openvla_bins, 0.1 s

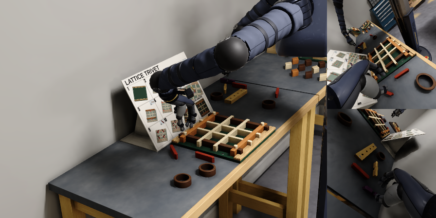R 329 -188 2428, -9 88 47, -54 36 -76, 24, tips 15 27 125, 23 67 126, 6 67 125, -10 40 66, -22 39 59. L 79 58 1692, 6 92 39, -63 34 -70, 23, tips 15 -28 124, 24 -66 126, 6 -66 126, -10 -40 66, -21 -39 59. Base. Camera 866, -6 -92 -39

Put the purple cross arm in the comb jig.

128 130 130 128 128 128 64 128 128 128 128 128 128 128 128 128 128 128 128 128 128 128 128 128 128 128 128 128 63 128 128 128 128 128 128 128 128 128 128 128 128 128 128 128 128 128 128
